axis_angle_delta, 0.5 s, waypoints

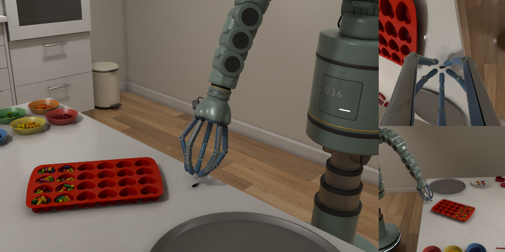R 596 -141 36, 37 2 -93, -31 94 -11, 27, tips 0 -24 191, 17 -5 191, 10 14 191, -10 14 191, -17 -5 191. Camera 1317 525 571, -66 -64 -38, -70 71 2

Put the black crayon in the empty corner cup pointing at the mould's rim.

position: 0.2 -0.1 -0.7; rotation: -0.80 -0.23 -0.55 0.2; gripper: 2.8; thumb: 0.0 0.4 0.1; index: 0.3 -0.1 0.1; middle: 0.2 0.2 0.1; ring: -0.1 0.2 0.1; little: -0.3 -0.1 0.1
